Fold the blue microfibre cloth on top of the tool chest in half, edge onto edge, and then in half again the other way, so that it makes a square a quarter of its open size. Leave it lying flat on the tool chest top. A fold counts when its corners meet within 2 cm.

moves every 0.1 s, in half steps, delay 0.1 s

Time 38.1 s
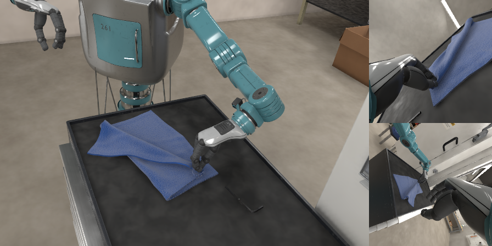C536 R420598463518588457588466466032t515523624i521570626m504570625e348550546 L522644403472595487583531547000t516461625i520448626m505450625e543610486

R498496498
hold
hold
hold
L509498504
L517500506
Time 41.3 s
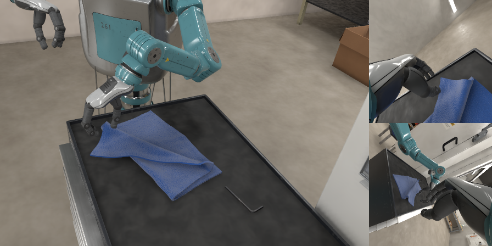C536 R420598463518588456588466466032t515523624i521570626m504570625e348549546 L459634418499600499581501558036t515478625i521428625m504428625e522615481

L492528500500500500500
hold
hold
L508512502t500497500i500502500m500503500
L513524505t500496499i500501500m500501500
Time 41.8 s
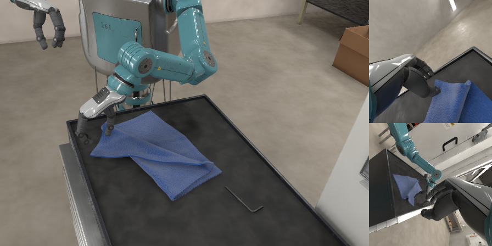C536 R420598463518588456588466466032t515523624i521570626m504570625e348549546 L458639419500600500581500558035t515478625i521428625m504428625e522617482

L513528505t501488498i500506499m500504499
L510520502t500499500i501500500m500501500
L506512501t500492498i500505499m500503499
Lt499505501i500499501m500500501
hold
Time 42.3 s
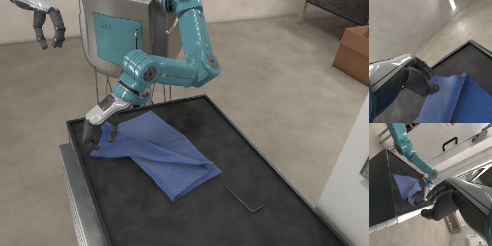C536 R420598463518588456588466466032t515523624i521570626m504570625e348549546 L460644419500600500581500558023t516470623i521433624m504431625e524620483

hold
L500502500
L498512500
L498520500
L500518500500498500500
